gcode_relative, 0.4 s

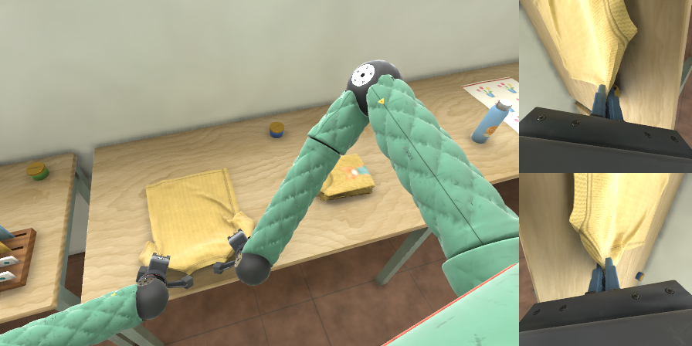R 583 46 870, 73 0 -68, 63 38 67, 3. L 575 295 871, 73 0 -68, -61 47 -64, 3. Base. Camera 139 112 1725, 62 -18 -77, -28 -96 0

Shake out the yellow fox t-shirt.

T1 G91 G1 X-43.0 Y-1.5 Z-24.2 A6.4 B-1.6 C-5.6 S0.0
T2 G91 G1 X-42.5 Y-0.7 Z-23.7 A-8.0 B-1.8 C7.0 S5.4
